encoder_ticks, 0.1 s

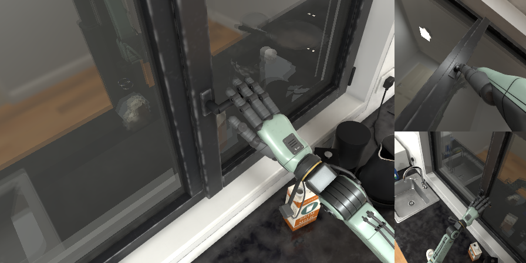R joints -15 37 91 -29 -31 26, 888 178 1374, 89 5 -45, 46 -4 89, 35, tips 68 124 89, 35 172 116, 6 184 122, -23 174 116. Torso joints 775. Camera 496 541 1970, 58 -35 -74, -61 -78 -11
1873,2470,3080,1721,1698,2343,35,68,124,89,35,172,116,6,184,122,-23,174,116,775

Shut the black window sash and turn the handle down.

1870,2479,3063,1696,1700,2365,35,68,124,89,35,172,116,6,183,122,-23,173,117,775
